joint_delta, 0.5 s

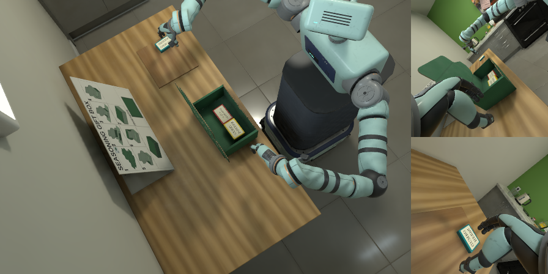R joints 102 83 -76 94 112 -125 142, 579 -415 991, 0 1 -100, 37 -93 -1, 68, tips 12 -1 105, 18 79 105, 3 80 106. L joints 71 73 -28 98 142 -88 -9, 534 205 1015, 5 -20 -98, -24 95 -21, 36, tips 13 -15 104, 18 -63 105, 3 -64 105. Torso joints 151. Base. Camera 786 450 2190, -9 -33 -94, -86 50 -9

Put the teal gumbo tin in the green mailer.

R452481470392464526545499t500500500i500500500m500500500 L500500500500500500500501t500500499i500500500m500500500 B500500500
